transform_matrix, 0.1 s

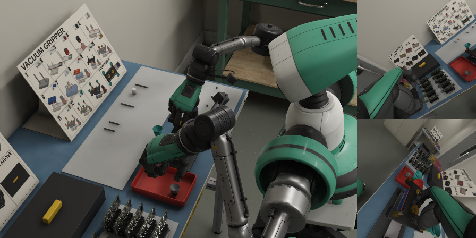R 437 -18 108, 16 -3 -99, 11 99 -1, 20, tips 16 31 124, 24 66 125, 6 66 125, -10 40 64, -21 39 57. L 321 400 350, 0 0 -100, -100 0 0, 34, tips 15 -23 124, 24 -71 125, 7 -71 125, -10 -40 66, -21 -39 60. Base. Camera 28 1088 1169, 27 -70 -66, -93 -37 0
right matrix: -0.981 0.108 0.162 0.437 0.105 0.994 -0.028 -0.018 -0.164 -0.011 -0.986 0.108; gripper: 0.020; thumb: 0.016 0.031 0.124; index: 0.024 0.066 0.125; middle: 0.006 0.066 0.125; ring: -0.010 0.040 0.064; little: -0.021 0.039 0.057
left matrix: -0.001 -1.000 0.000 0.321 -1.000 0.001 0.000 0.400 0.000 0.000 -1.000 0.350; gripper: 0.034; thumb: 0.015 -0.023 0.124; index: 0.024 -0.071 0.125; middle: 0.007 -0.071 0.125; ring: -0.010 -0.040 0.066; little: -0.021 -0.039 0.060
base: 0.000 0.000 0.000

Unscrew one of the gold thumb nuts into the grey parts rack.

right matrix: -0.915 -0.375 0.152 0.439 -0.370 0.927 0.060 -0.017 -0.163 -0.001 -0.987 0.109; gripper: 0.005; thumb: 0.017 0.044 0.119; index: 0.023 0.057 0.123; middle: 0.006 0.058 0.122; ring: -0.010 0.040 0.061; little: -0.021 0.040 0.056
left matrix: -0.001 -1.000 -0.001 0.321 -1.000 0.001 0.000 0.400 0.000 0.001 -1.000 0.350; gripper: 0.033; thumb: 0.015 -0.022 0.124; index: 0.024 -0.071 0.126; ring: -0.011 -0.040 0.066
